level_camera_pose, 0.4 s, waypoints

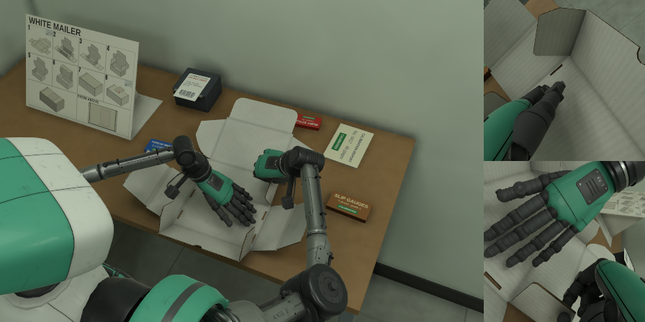R 21 1030 805, 14 93 35, -94 1 35, 0, tips 17 37 106, 19 51 109, 7 43 66, -10 40 59, -21 40 53. L -136 1079 752, -19 97 14, -90 -23 36, 30, tips 56 -104 74, 27 -143 97, 10 -154 102, -17 -145 97, -40 -123 85. Base. Camera 1094, -4 76 65, 100 6 0
R505758451514593535406501535000t500500500i500500500m500500500r500500500l500500500 L466770438481597514410477536030t500500500i500500500m500500500r500500500l500500500 B500500500

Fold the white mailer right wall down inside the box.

R501757441514593534406501535000t504521486i505480483m500501497r500501498l500502498 L465771438477596515411473536015i500500499m496511511
